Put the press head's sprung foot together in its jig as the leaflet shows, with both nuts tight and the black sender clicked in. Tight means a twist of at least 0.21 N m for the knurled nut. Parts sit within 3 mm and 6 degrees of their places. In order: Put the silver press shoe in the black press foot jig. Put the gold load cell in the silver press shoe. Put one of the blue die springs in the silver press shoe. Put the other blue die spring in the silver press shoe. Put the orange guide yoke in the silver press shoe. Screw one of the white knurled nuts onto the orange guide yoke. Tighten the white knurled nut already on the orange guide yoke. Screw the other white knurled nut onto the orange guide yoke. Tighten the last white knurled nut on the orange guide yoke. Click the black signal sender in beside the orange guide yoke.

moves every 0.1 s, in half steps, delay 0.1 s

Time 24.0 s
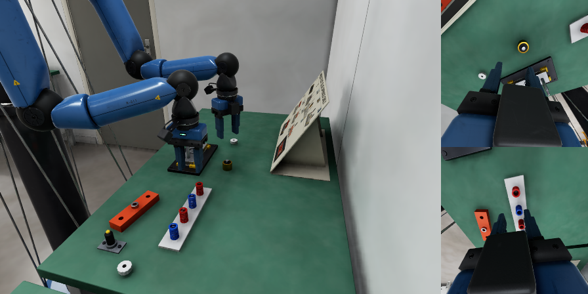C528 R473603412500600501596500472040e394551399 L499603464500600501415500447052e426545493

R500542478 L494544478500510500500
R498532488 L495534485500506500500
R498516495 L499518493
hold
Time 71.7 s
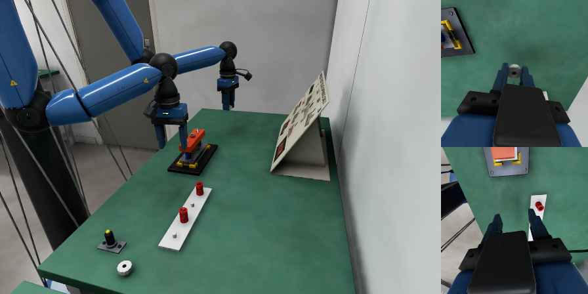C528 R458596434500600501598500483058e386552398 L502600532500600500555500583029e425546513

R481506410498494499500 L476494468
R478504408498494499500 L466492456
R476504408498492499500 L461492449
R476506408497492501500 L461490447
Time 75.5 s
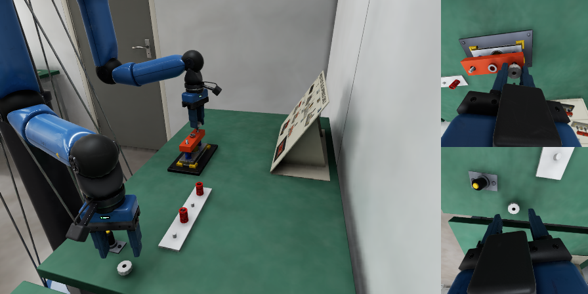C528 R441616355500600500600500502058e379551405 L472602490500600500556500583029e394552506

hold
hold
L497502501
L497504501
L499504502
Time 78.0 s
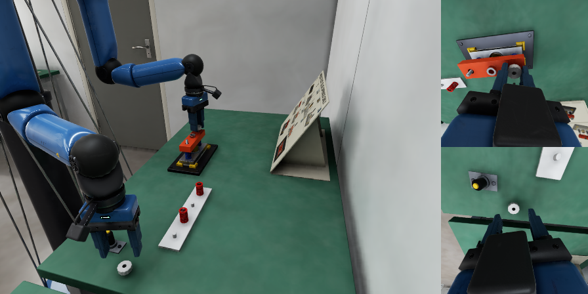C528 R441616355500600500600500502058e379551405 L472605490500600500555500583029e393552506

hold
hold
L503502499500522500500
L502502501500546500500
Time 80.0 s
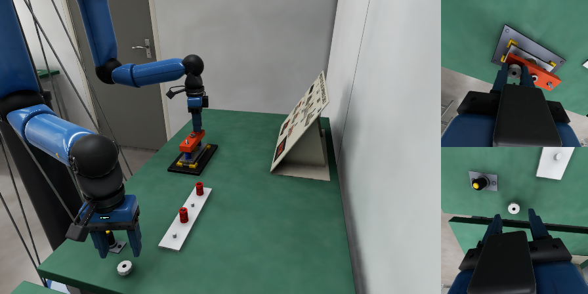C528 R441616355500600500600500502058e379551405 L472605490500600500492500400029e394552506

L500502500500526500500
hold
hold
L500502500500522500500
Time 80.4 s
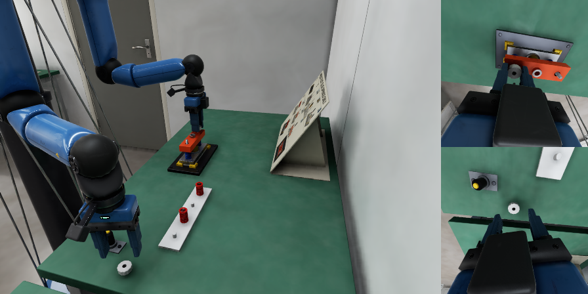C528 R441616355500600500600500502058e379551405 L472605490500600500468500405029e394552506

L500502500500546500500
L500502500500568500500
L500502500500584500500
L502502501500590500500
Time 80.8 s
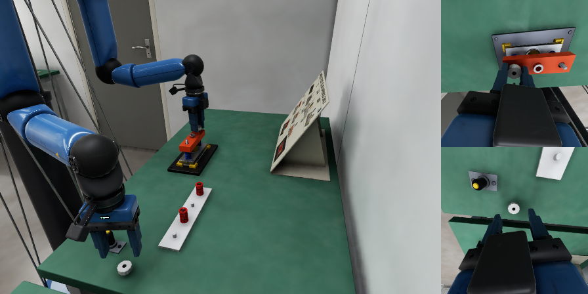C528 R441616355500600500600500502058e379551405 L472606490500600500440500420029e394552506

L502500501500590500500
L502500501501590498500
L501500503501592498500
L502500501500592500500
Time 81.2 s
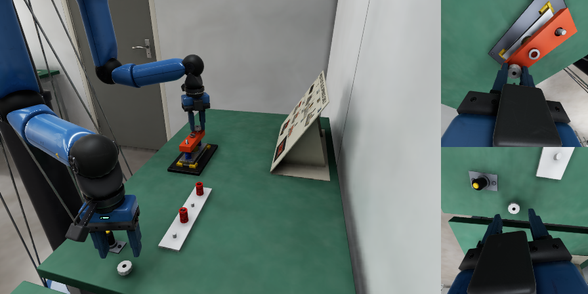C528 R441616355500600500600500502058e379551405 L472606490500600500403500476029e393552506

L502500501501590498500
L502500501501590498500
L500500500500590500500
L502500501501590498500
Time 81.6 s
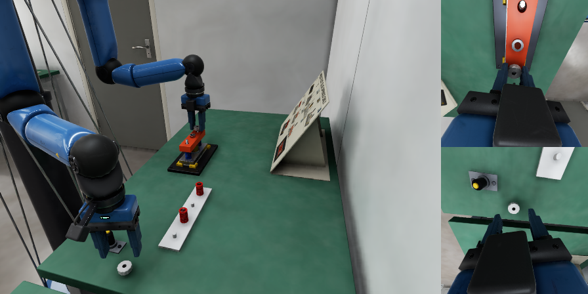C528 R441616355500600500600500502058e379551405 L472606490500600500407500537029e394552506

L502500501501590498500
L500500500500590500500
L500500500500586500500
L500500500500570500500
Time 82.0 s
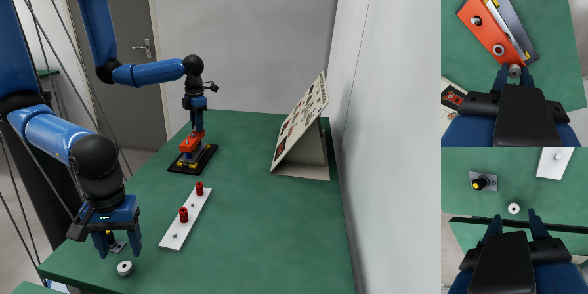C528 R441616355500600500600500502058e379551405 L472606490500600500460500592029e394552506

L500500500500548500500
L500500500500524500500
hold
hold
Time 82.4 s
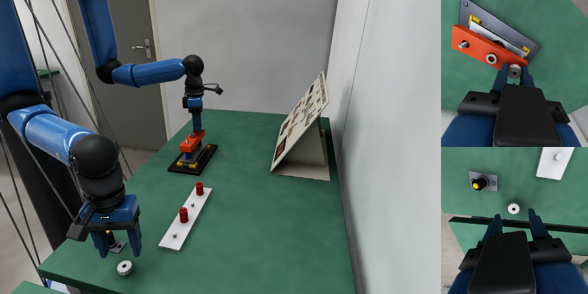C528 R441616355500600500600500502058e379551405 L472606490500600500497500600029e394552506

L500500500500500500515
L500500500500500500510
hold
hold
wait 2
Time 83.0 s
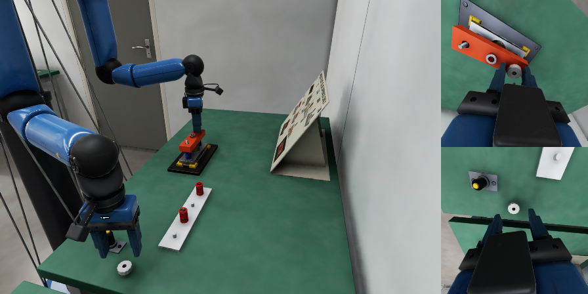C528 R441616355500600500600500502058e379551405 L472606490500600500497500600039e394552506

L500500500500496500500
L500500500500478500500
L500498500500454500500
L500498500500428500500
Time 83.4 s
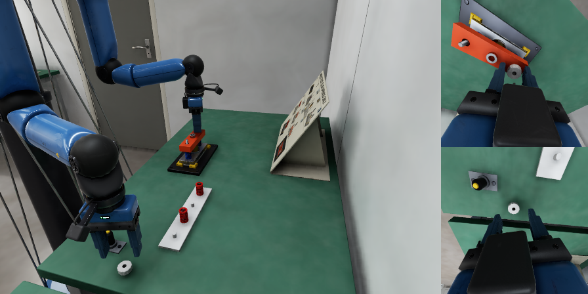C528 R441616355500600500600500502058e379551405 L472606490500600500494500600039e394552506

L500500500501408498500
L500500500501402498500
L500500500500402500500
L500500500500400500500
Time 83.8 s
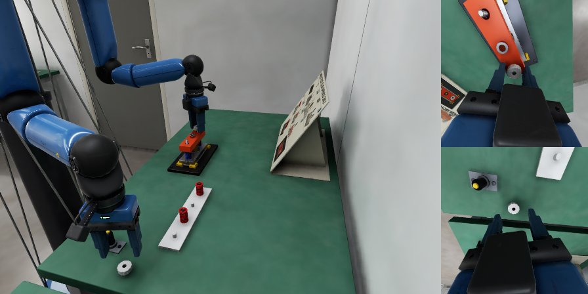C528 R441616355500600500600500502058e379551405 L472606490501600500432500573039e393552506

L500500500500400500500
L498502499498402499500
L498502499498402499500
L500500500500400500500
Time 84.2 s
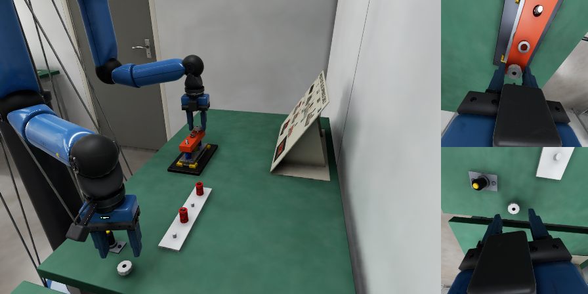C528 R441616355500600500600500502058e379551405 L472606490500600500400500506039e393552506

L500498500500400500500
L500498500500400500500
L500500500500400500500
L500500500500402500500
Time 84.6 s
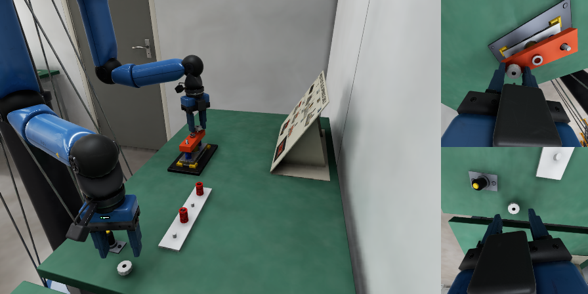C528 R441616355500600500600500502058e379551405 L472606490500600500424501435039e393552506

L502498501498402499500
L502498501498400499500
L499500502500400500500
L500500500500400500500
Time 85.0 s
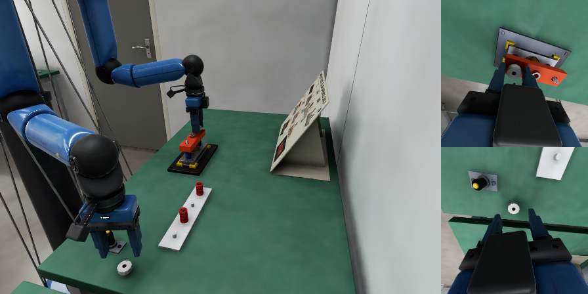C528 R441616355500600500600500502058e379551405 L472606490501600500491500400039e393552506

L500500500500402500500
L500500500498402499500
L499500502498400499500
L499500502500400500500
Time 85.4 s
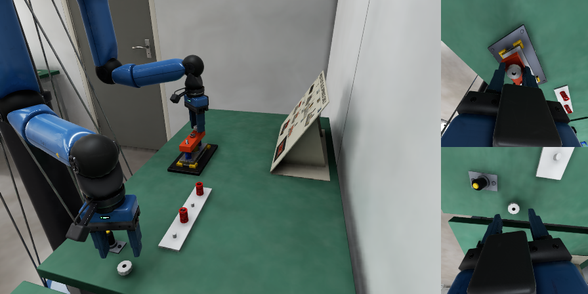C528 R441616355500600500600500502058e379551405 L472606490501600500563500422039e393552506

L498498499500400500500
L499498497500402500500
L500500500500402500500
L502500501498400499500
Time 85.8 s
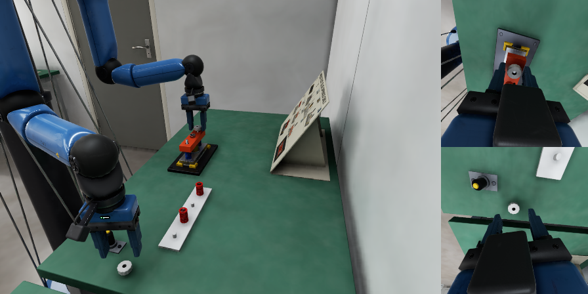C528 R441616355500600500600500502058e379551405 L472606490500600500599500487039e393552506

L500500500498400499500
L498500499500402500500
L498500499500406500500
L500500500500432500500
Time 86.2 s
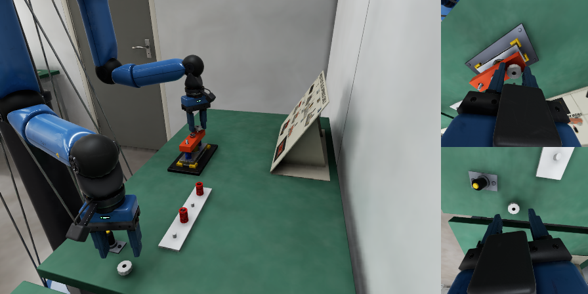C528 R441616355500600500600500502058e379551405 L472606490500600500580500560039e393552506

L500502500500462500500
L500502500500482500500
hold
hold
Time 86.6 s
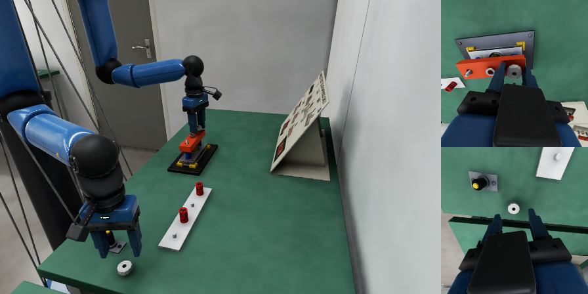C528 R441616355500600500600500502058e379551405 L472606490500600500554500584039e393552506

L500500500500500500461
hold
hold
hold
hold
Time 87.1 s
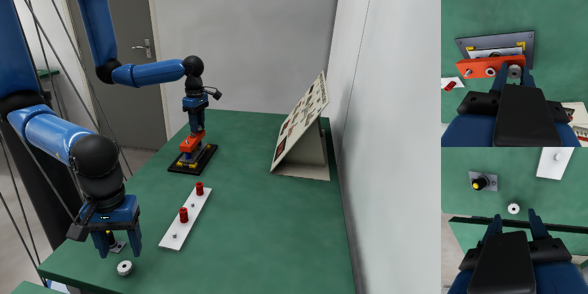C528 R441616355500600500600500502058e379551405 L472606490500600500554500584031e393552506

hold
L500498500500504500500
L500498500500524500500
L500498500500548500500
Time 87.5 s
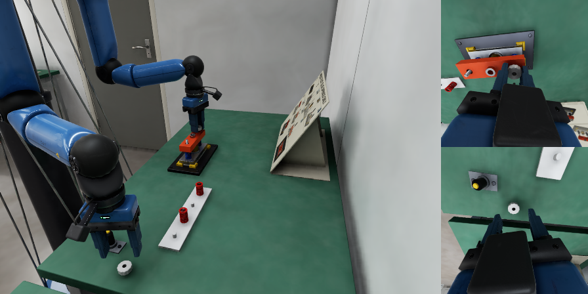C528 R441616355500600500600500502058e379551405 L472606490500600500555500584028e393552506

L500498500500572500500
L498498499500590500500
L498498499500598500500
L498498499500598500500
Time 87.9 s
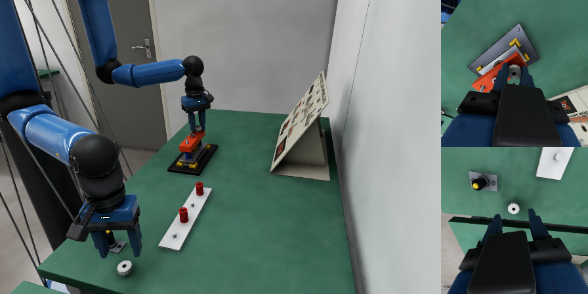C528 R441616355500600500600500502058e379551405 L472606490500600500593500537028e393552506

L497496501500598500500
L497496501500600500500
L500496500500598500500
L500496500500598500500
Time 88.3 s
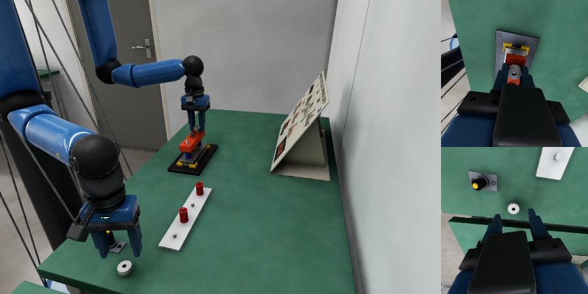C528 R441616355500600500600500502058e379551405 L472606490500600500596500471028e393552506

L500496500500600500500
L500496500500598500500
L500496500500598500500
L500496500501598498500
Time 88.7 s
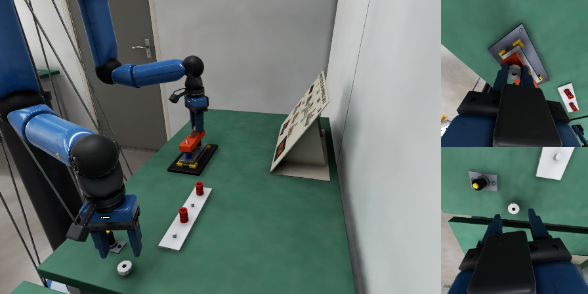C528 R441616355500600500600500502058e379551405 L472606490500600500541500409028e393552506

L500496500501600498500
L500496500500600500500
L498496499500598500500
L498496499500598500500
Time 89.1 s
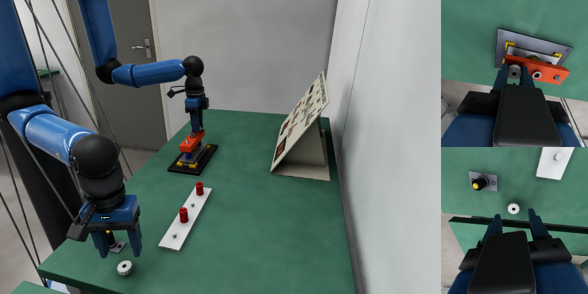C528 R441616355500600500600500502058e379551405 L472606490500600500466500406028e393552506

L498496499500600500500
L500496500500598500500
L501496498501598498500
L501496498501600498500
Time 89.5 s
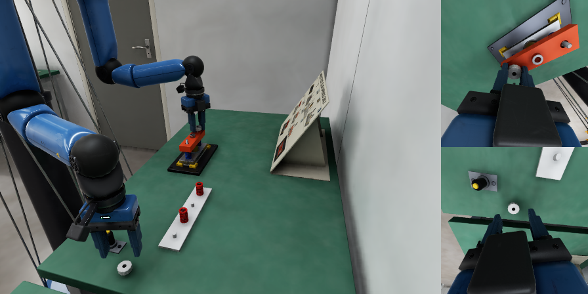C528 R441616355500600500600500502058e379551405 L472606490500600500411500455028e393552506

L500496500500600500500
L500496500500598500500
L500496500501598498500
L500494500501600498500
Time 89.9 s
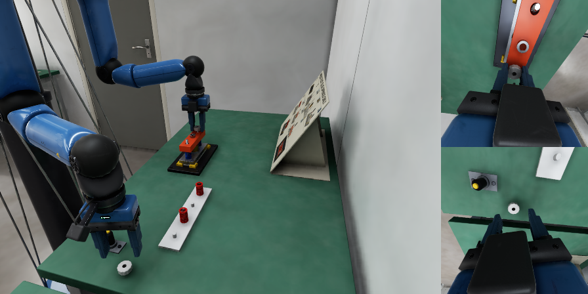C528 R441616355500600500600500502058e379551405 L472606490500600500404500529028e394552506

L500496500500600500500
L500496500500598500500
L500496500501598498500
L500494500501594498500
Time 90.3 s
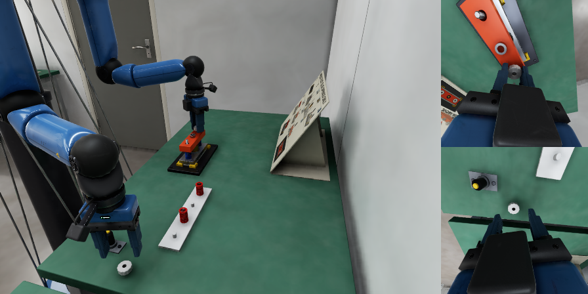C528 R441616355500600500600500502058e379551405 L472607490500600500443500582028e394552506

L498494499500572500500
L498494499500546500500
L500496500500522500500
hold
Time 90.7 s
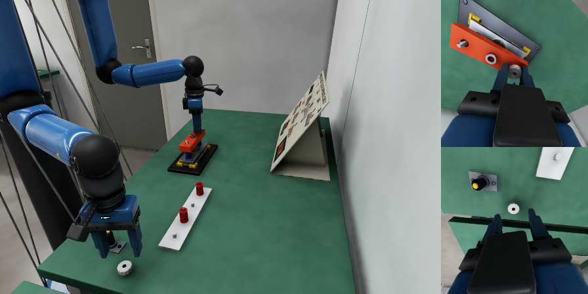C528 R441616355500600500600500502058e379551405 L472606490500600501497499600028e393552506

hold
L498494499500500500500
hold
L500496500500500500515
L500496500500500500511
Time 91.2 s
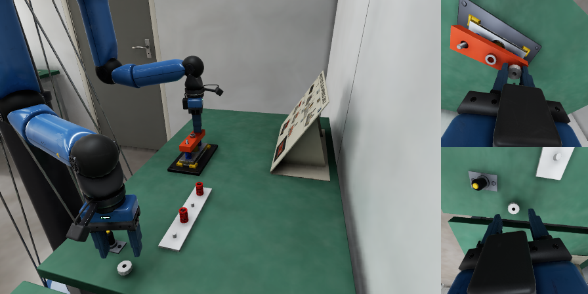C528 R441616355500600500600500502058e379551405 L472606490500600500497500600028e393552506

hold
hold
L498500499500488500500
L498500499500466500500
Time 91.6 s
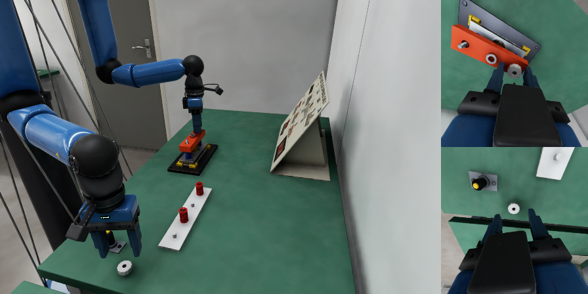C528 R441616355500600500600500502058e379551405 L472606490500600500497500600043e394552506

L500500500500440500500
L499500502500418500500
L499500502498406499500
L499500502498402499500
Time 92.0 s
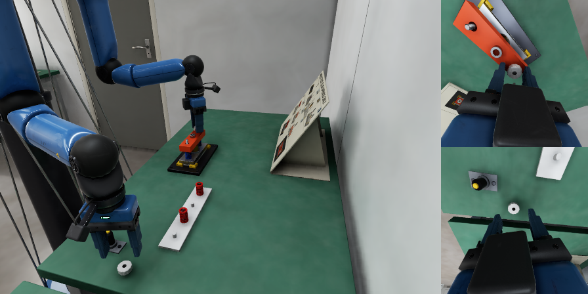C528 R441616355500600500600500502058e379551405 L472606490500600501456500590039e394552506

L499500502500400500500
L498500499500400500500
L498500499500400500500
L500498500500400500500
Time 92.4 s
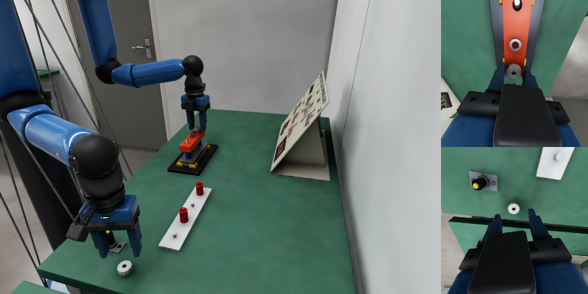C528 R441616355500600500600500502058e379551405 L472606490501600500409500542039e393552506

L500498500500402500500
L501498498500402500500
L502500501498400499500
L502500501498400499500
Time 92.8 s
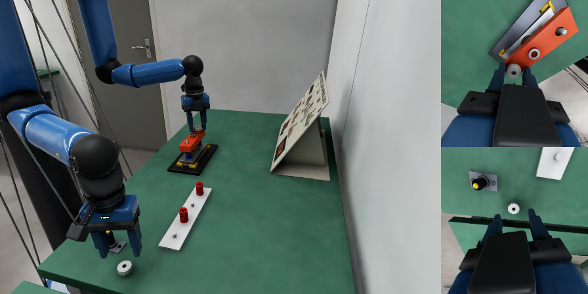C528 R441616355500600500600500502058e379551405 L471606490500600501405501468039e393552506

L500500500499402502500
L500500500499402502500
L500500500500400500500
L498500499500400500500
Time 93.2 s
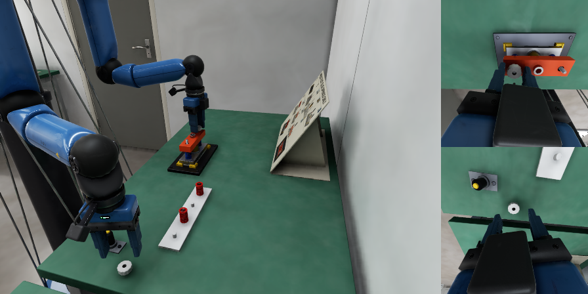C528 R441616355500600500600500502058e379551405 L472606490500600500463500407039e394552506

L497500501500402500500
L499500502500400500500
L500498500500400500500
L501498498500402500500
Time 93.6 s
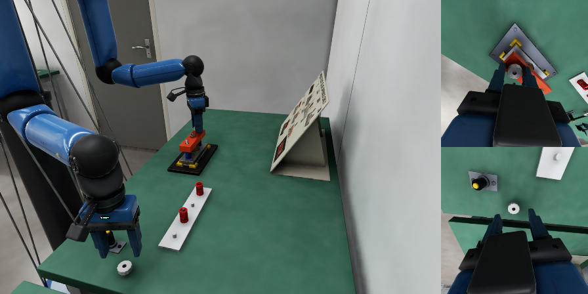C528 R441616355500600500600500502058e379551405 L472606490500600500538500408039e393552506

L501500498500402500500
L500500500500400500500
L500500500499400497500
L500500500501400498500
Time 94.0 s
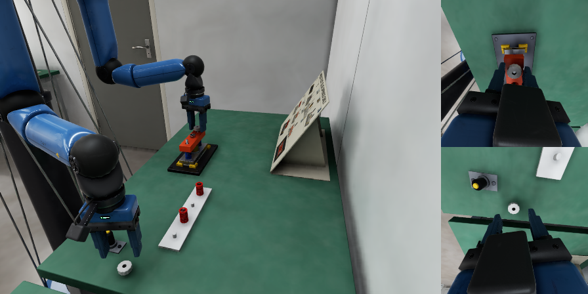C528 R441616355500600500600500502058e379551405 L472606490500600500592500460039e394552506

L500500500500402500500
L500498500498402499500
L499498502500400500500
L499500502500400500500
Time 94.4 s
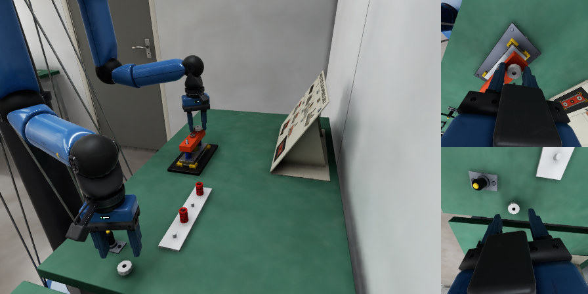C528 R441616355500600500600500502058e379551405 L472606490500600500594500534039e393552506

L500500500500418500500
L498502499500448500500
L500502500500472500500
hold
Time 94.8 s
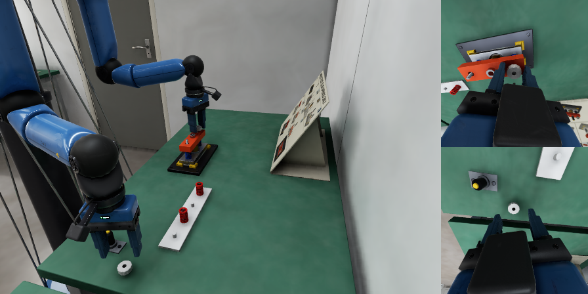C528 R441616355500600500600500502058e379551405 L472606490500600500560500580039e393552506

hold
hold
L498498499500500500461
hold
L500500500
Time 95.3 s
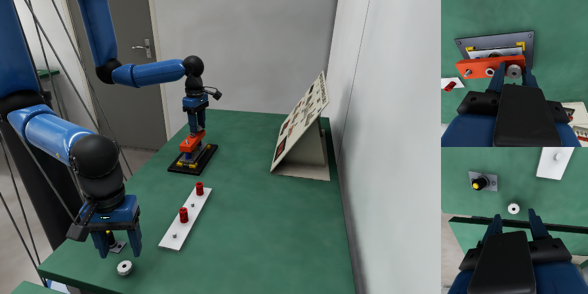C528 R441616355500600500600500502058e379551405 L472606490500600500554500584039e393552506

hold
hold
hold
L500500500500514500500
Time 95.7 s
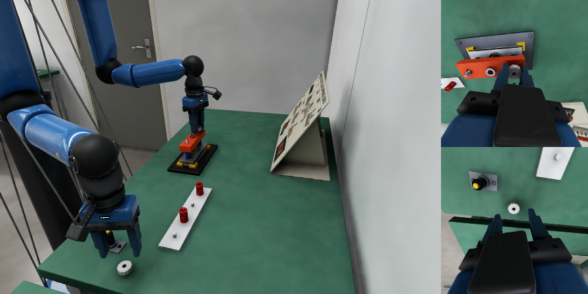C528 R441616355500600500600500502058e379551405 L472606490500600500554500584027e393552506

L500500500500536500500
L501500498500560500500
L501500498500582500500
L501500498500594500500
